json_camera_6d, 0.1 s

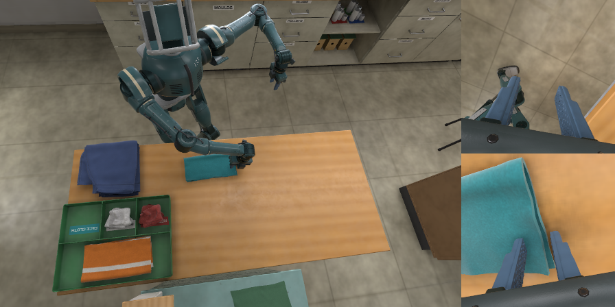R 24 70 1386, -29 39 87, 95 0 31, 31. L 243 -390 1430, -8 39 92, 35 87 -34, 44. Base. Camera 1323, 8 -38 -92
{"right": {"position": [0.024, 0.070, 1.386], "rotation": [-0.118, -0.919, 0.376, 0.951, 0.005, 0.309], "gripper": 0.031}, "left": {"position": [0.243, -0.390, 1.430], "rotation": [0.932, -0.298, 0.205, 0.353, 0.873, -0.337], "gripper": 0.044}, "base": [0.000, 0.000, 0.000]}

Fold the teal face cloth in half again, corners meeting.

{"right": {"position": [0.023, 0.072, 1.390], "rotation": [-0.118, -0.919, 0.375, 0.951, 0.005, 0.310], "gripper": 0.031}, "left": {"position": [0.243, -0.390, 1.430], "rotation": [0.932, -0.298, 0.205, 0.353, 0.873, -0.337], "gripper": 0.044}, "base": [0.000, 0.000, 0.000]}
